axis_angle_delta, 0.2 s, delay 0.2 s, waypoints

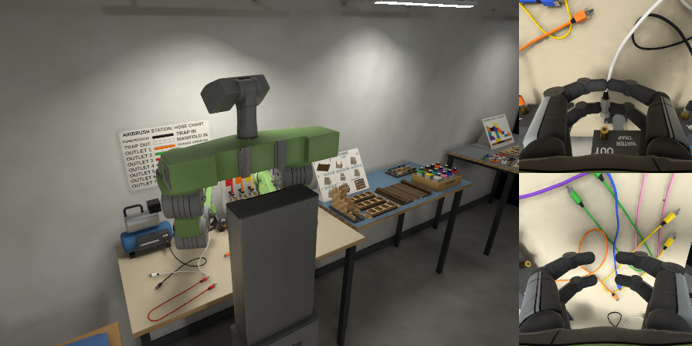R 447 -277 125, 0 0 -100, -99 17 0, 25, tips 19 -20 131, 18 21 131, -18 21 131, -18 -20 131. L 562 -12 108, -2 1 -100, -1 100 1, 0, tips 18 9 132, 18 -5 130, -18 -11 129, -18 11 129. Base. Camera -754 381 982, 81 -43 -39, -48 -88 -3

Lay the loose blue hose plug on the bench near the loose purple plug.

right position: 0.0 0.0 0.0; rotation: -0.86 0.07 0.51 0.2; thumb: 0.0 0.0 0.0; index: 0.0 0.0 0.0; middle: 0.0 0.0 0.0; ring: 0.0 0.0 0.0
left position: 1.7 0.2 -0.6; rotation: -0.31 -0.95 0.03 1.0; thumb: 0.1 -1.9 -1.6; index: 0.0 2.6 -2.2; middle: 0.0 2.5 -1.7; ring: 0.0 -2.4 -1.8
base: 0.0 0.0 0.0
